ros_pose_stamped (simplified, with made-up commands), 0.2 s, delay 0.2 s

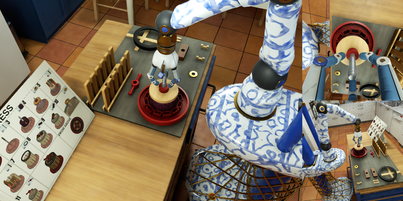R 404 83 172, 0 2 -100, 93 -36 -1, 41, tips 0 -29 147, 24 14 147, -24 14 146. Base. Camera 205 748 938, 22 -58 -79, -94 -35 0
pose: {position: {x: 0.4045, y: 0.0825, z: 0.1720}, orientation: {x: -0.823, y: -0.568, z: -0.004, w: 0.010}}
gripper: {position: 0.0408}
thumb: {thumb_x: 0.0000, thumb_y: -0.0291, thumb_z: 0.1470}
index: {index_x: 0.0243, index_y: 0.0143, index_z: 0.1466}
middle: {middle_x: -0.0240, middle_y: 0.0142, middle_z: 0.1462}
base: {forward: 0.0000, left: 0.0000, turn_left: 0.000}

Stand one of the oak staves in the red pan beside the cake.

pose: {position: {x: 0.4229, y: 0.0830, z: 0.2628}, orientation: {x: -0.811, y: -0.586, z: -0.001, w: 0.010}}
gripper: {position: 0.0540}
thumb: {thumb_x: 0.0000, thumb_y: -0.0354, thumb_z: 0.1469}
index: {index_x: 0.0299, index_y: 0.0170, index_z: 0.1465}
middle: {middle_x: -0.0300, middle_y: 0.0173, middle_z: 0.1463}
base: {forward: 0.0001, left: 0.0000, turn_left: 0.000}
